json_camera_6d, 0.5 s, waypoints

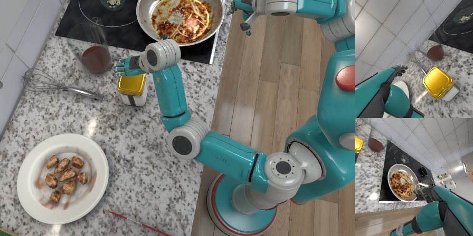R 156 -242 720, 0 37 93, -54 -78 31, 63, tips 10 -8 81, 14 69 82, 3 70 83, -8 70 80, -19 69 68. L -105 -124 766, 2 26 97, 98 18 -7, 63, tips 10 25 70, 14 -87 70, 2 -88 71, -8 -88 68, -21 -83 54. Camera 877, 0 -37 -93
{"right": {"position": [0.156, -0.242, 0.720], "rotation": [-0.842, 0.503, -0.194, -0.539, -0.782, 0.312], "gripper": 0.063, "thumb": [0.010, -0.008, 0.081], "index": [0.014, 0.069, 0.082], "middle": [0.003, 0.070, 0.083], "ring": [-0.008, 0.070, 0.080], "little": [-0.019, 0.069, 0.068]}, "left": {"position": [-0.105, -0.124, 0.766], "rotation": [0.188, -0.949, 0.252, 0.982, 0.177, -0.068], "gripper": 0.063, "thumb": [0.010, 0.025, 0.070], "index": [0.014, -0.087, 0.070], "middle": [0.002, -0.088, 0.071], "ring": [-0.008, -0.088, 0.068], "little": [-0.021, -0.083, 0.054]}}

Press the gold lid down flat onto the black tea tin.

{"done": true}
